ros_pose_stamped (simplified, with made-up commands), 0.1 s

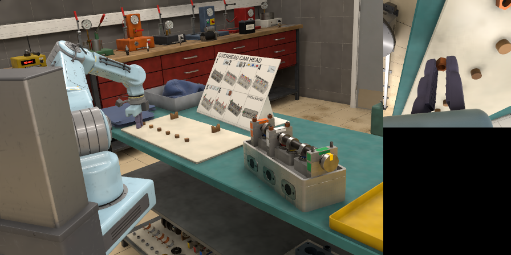R 641 196 55, 0 0 -100, 99 13 0, 12. Base. Camera -688 -627 535, 87 39 -32, 38 -92 -9
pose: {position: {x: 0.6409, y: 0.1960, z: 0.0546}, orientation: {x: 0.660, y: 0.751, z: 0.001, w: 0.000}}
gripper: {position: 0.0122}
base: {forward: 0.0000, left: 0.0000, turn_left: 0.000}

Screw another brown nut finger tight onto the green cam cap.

pose: {position: {x: 0.6292, y: 0.1739, z: 0.0746}, orientation: {x: 0.620, y: 0.785, z: 0.001, w: 0.000}}
gripper: {position: 0.0000}
base: {forward: 0.0001, left: 0.0002, turn_left: 0.000}
